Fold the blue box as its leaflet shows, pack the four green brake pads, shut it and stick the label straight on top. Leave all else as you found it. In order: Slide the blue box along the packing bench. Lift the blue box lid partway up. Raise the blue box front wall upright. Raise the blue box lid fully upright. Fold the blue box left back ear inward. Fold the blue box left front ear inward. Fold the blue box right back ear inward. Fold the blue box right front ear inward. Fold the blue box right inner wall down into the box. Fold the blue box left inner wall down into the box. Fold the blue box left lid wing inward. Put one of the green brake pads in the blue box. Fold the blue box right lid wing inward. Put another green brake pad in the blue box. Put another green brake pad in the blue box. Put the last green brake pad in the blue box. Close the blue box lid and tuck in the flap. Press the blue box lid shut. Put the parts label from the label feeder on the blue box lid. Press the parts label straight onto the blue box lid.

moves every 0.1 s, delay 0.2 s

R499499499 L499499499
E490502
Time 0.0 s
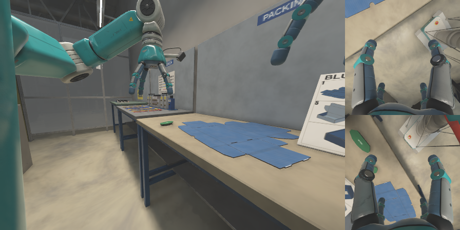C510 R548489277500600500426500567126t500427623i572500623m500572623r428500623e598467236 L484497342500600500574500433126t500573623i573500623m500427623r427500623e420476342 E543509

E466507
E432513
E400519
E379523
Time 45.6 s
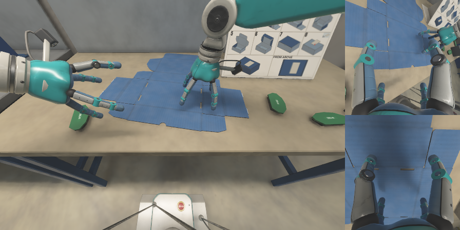C551 R523567329493600498419493442126t500427623i572500623m500573623r428500623e585492293 L457548308557565551548424544126t500573623i573500623m500427623r427500623e368508240 E500550

R509495513499512505500 L492496542499496502500
R510496513499512505500 L492496542498495502500e511491527
R510496513498512505500 L492496542498495502500
R510495513498511505500 L492496542499495502500
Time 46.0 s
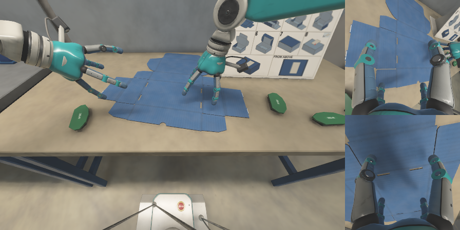C551 R527566335486599498410486458126t500427623i573500623m500573623r427500623e589491293 L453547328552567553547426548126t500572623i573500623m500427623r427500623e372505251 E500550

R509495512499511504500 L493498541499494501500
R509495512499512504500 L499503540499493501500
R509494512498512505500 L504508540499491502500
R510495512498512505500 L507510541498490502500
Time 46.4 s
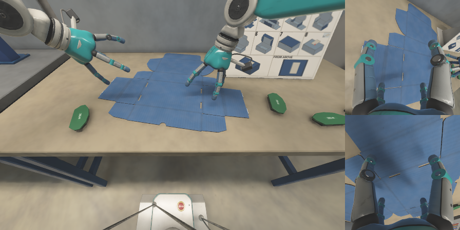C551 R531565341478598498406479475126t500427623i573500623m500573623r427500623e591492292 L449547346546570555544428554126t500572623i573500623m500427623r427500624e378503262 E500550

R510495513499512505500 L507510541498490502500
R510495513499512504500 L507509540498490502500
R509497512499511504500 L507511539499491501500
R508504512499509504500 L506517535499493501500
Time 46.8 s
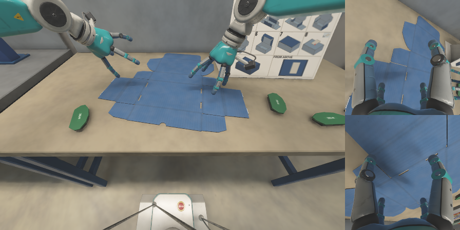C551 R535563347471596500405471493126t500427623i573500623m500573623r427500623e593493291 L451552365536573558538431562126t500572623i573500623m500427623r427500624e392505274 E500550

R506510511499506502500 L504522527499495501500
R503507506 L502514514500497501500
L500504503
hold
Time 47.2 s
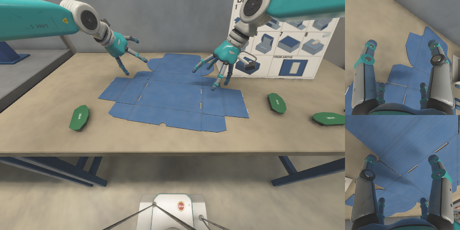C551 R538565353466594503406466507126t500427623i573500623m500573623r427500623e591495291 L454559381529575560532433568126t500572623i573500623m500427623r427500624e410504283 E500550

hold
hold
R499500502 L500499501
R499501503 L501500502
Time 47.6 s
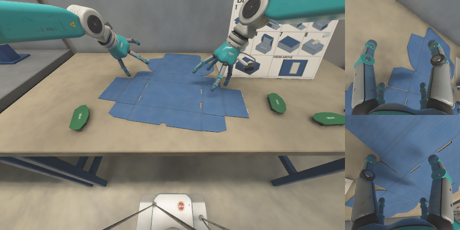C551 R538566353466594503406466507126t500427623i573500623m500573623r427500623e590495291 L454561382528574561531433568126t500572623i573500623m500427623r427500624e412504284 E500550

R499502503500500501500 L503501502
R499503502 L503502502
R499503501 L501503501
R499503500 L500502499
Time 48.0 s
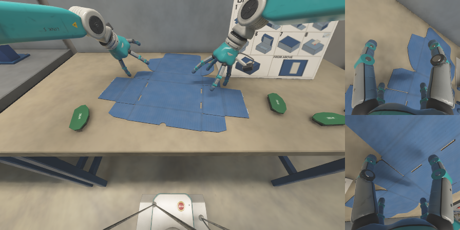C551 R538567355466594503406466507126t500427623i573500623m500573623r427500623e588495291 L454562383528574561531433568126t500572623i573500623m500427623r427500624e414504285 E500550

R499502499 L500502499
Lm500500499
Rt500501500
hold
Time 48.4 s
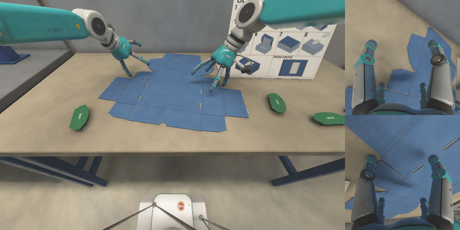C551 R537568355466594503406466507126t500427623i573500623m500573623r427500623e586496292 L455563383528575560531433568126t500572623i573500623m500427624r427500624e415504285 E500550

R500499500500500500500
hold
R500499499 L501501498
R499499496 L502501496
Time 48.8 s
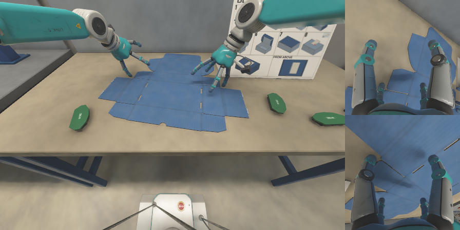C551 R538569355466594503406466507126t500427623i573500623m500573623r427500623e586496292 L455563383528575560531434568126t500572623i573500623m500428623r427500624e416504285 E500550

R498499493 L504501492m500499500
R498500492t500501500 L505500490
R499500492 L504500490m500496499
R501500492500499501500 L503500488500498499500
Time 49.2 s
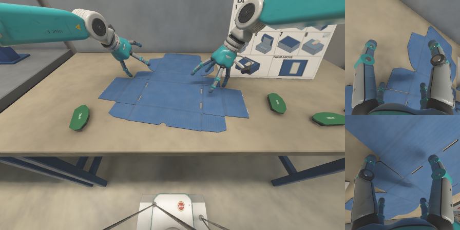C551 R537569354466594503406466507126t500427623i573500623m500573623r427500623e588496291 L456563382528575560532434568126t500572623i573500623m500430624r427500624e414505284 E500550

R503500491500498501500 L503500485500497500500
R505500490500498500500 L502500483500497500500m500495498
R506500491500498500500 L502501483m500495498
R505500491499497501500 L502501483500498500500m500494498
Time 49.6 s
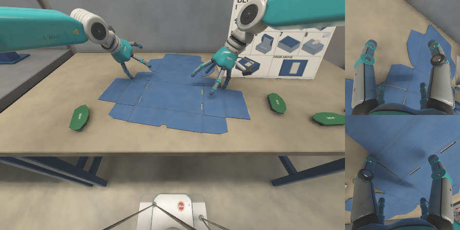C551 R537569351466594503406466506126t500428623i573500623m500573623r427500623e591497290 L457563377527575561530433568126t500572623i573500623m500430624r427500624e410507282 E500550

R505500491499497501500 L502501483500497500500
R506500491500498500500t500499500 L503501483500497499500m500493497
R506500491500498500500 L503501483500497499500
R504500491500498501500t500498500e509498498 L502501484500497500500m500492496
